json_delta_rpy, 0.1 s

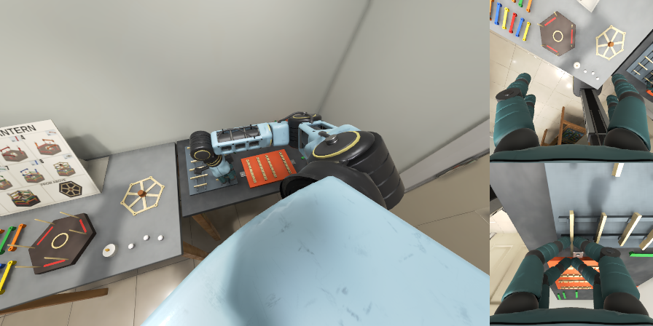R 369 -245 848, -16 -26 -95, 86 -51 0, 0, tips 19 -7 132, 19 9 132, -19 6 131, -19 -7 131. L 534 250 1180, 0 0 -100, 0 -100 0, 112, tips 19 66 131, 19 -66 131, -19 -66 131, -19 66 131. Base. Head -47 57. Camera 103 -51 1430, 38 -40 -84, -73 -69 0

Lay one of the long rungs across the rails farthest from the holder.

{"right": {"position": {"x": -12.8, "y": -16.9, "z": 3.3}, "thumb": {"thumb_x": 0.0, "thumb_y": 1.7, "thumb_z": -0.8}, "index": {"index_x": 0.0, "index_y": -2.4, "index_z": -0.5}, "middle": {"middle_x": 0.0, "middle_y": -1.6, "middle_z": -0.7}, "ring": {"ring_x": 0.0, "ring_y": 1.5, "ring_z": -0.7}}}
